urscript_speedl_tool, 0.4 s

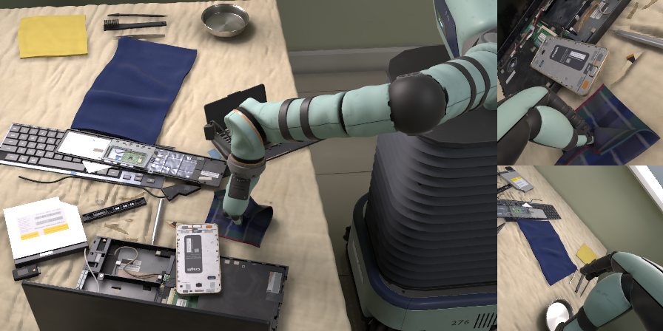R 100 880 1470, 0 100 0, -99 0 -11, 81, tips 13 -10 103, 18 89 104, 3 90 105. L 18 1147 982, 8 94 33, 22 -34 91, 0, tips 13 -32 106, 14 -43 106, 5 -38 53. Camera 1171, 2 72 69, 100 -3 0

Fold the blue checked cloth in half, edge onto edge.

speedl(in_tool([-0.001, 0.000, 0.000, 0.00, 0.00, 0.00]), a=5) # right
rq_move(0) # right
set_thumb([0.000, 0.000, 0.000]) # right
set_index([0.000, 0.000, 0.000]) # right
set_middle([0.000, 0.000, 0.000]) # right
speedl(in_tool([-0.008, -0.025, -0.010, 0.00, -0.02, 0.06]), a=5) # left
rq_move(255) # left
set_thumb([0.000, 0.000, 0.000]) # left
set_index([0.000, 0.000, 0.000]) # left
set_middle([0.000, 0.000, 0.000]) # left
